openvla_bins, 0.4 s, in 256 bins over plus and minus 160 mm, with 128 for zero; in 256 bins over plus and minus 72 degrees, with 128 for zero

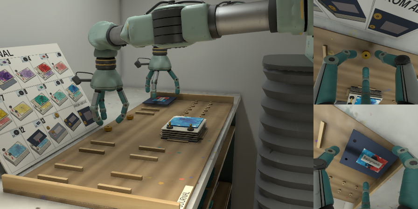R 12 -51 1379, 0 98 22, 31 -21 93, 130, tips 0 -73 147, 63 36 146, -64 37 147. L -148 41 1017, 0 97 23, -46 -20 86, 48, tips 0 32 147, 27 -16 147, -28 -16 147. Base. Camera 325, 0 -97 -23

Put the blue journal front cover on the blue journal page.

128 146 132 128 128 128 235 128 128 128 128 128 128 128 128 128 128 128 128 128 128 128 86 128 128 128 128 128 128 128 128 128 128 128 128
